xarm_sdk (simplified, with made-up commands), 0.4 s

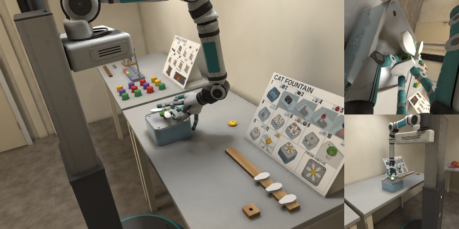R 356 56 115, -52 69 -50, 54 72 43, 41, tips 0 -24 147, 112 -36 130, 16 23 147, -20 27 148, -110 -36 130. Base. Camera -122 -983 686, 36 82 -45, 87 -46 -14
arm.set_servo_cartesian([356.0, 56.3, 114.5, 139.4, -48.5, 175.9])
arm.set_gripper_position(220)
arm.move_thumb(0.0, -24.2, 147.2)
arm.move_index(111.6, -36.4, 129.5)
arm.move_middle(16.1, 22.6, 147.3)
arm.move_ring(-19.6, 27.1, 147.6)
arm.move_little(-110.1, -35.7, 130.3)
base.move(0.0, 0.0, 0.0)

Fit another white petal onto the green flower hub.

arm.set_gripper_position(163)
arm.move_thumb(0.0, -17.0, 147.0)
arm.move_index(111.5, -36.5, 129.6)
arm.move_middle(14.5, 20.0, 148.1)
arm.move_ring(-16.5, 21.8, 147.5)
arm.move_little(-112.0, -36.1, 128.6)
base.move(0.0, 0.1, 0.0)
